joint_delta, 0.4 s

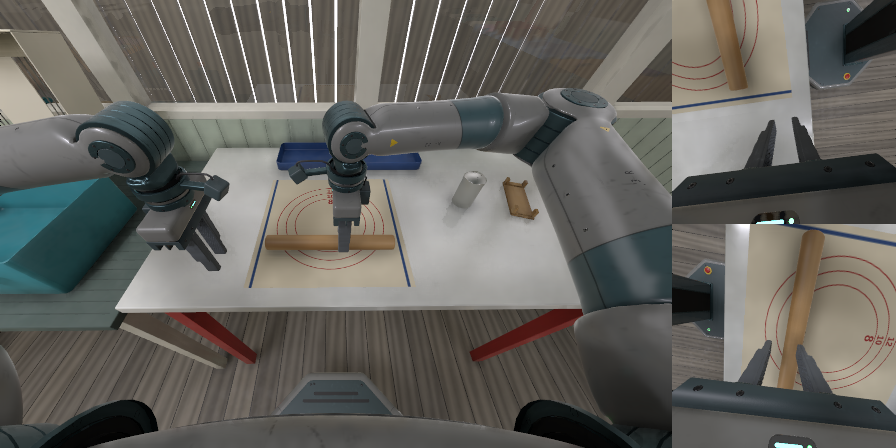R joints 95 20 -88 120 -85 91 10, 457 -16 907, 0 0 -100, 100 1 0, 46. L joints 93 56 -78 142 102 -98 -2, 387 251 931, 0 0 -100, -100 -2 0, 30. Torso joints 606. Base. Head 0 49. Camera 133 2 1329, 66 0 -75, 0 -100 0

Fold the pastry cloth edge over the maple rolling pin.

R495560504605504497545491 L468394471500445520599500 B500500500
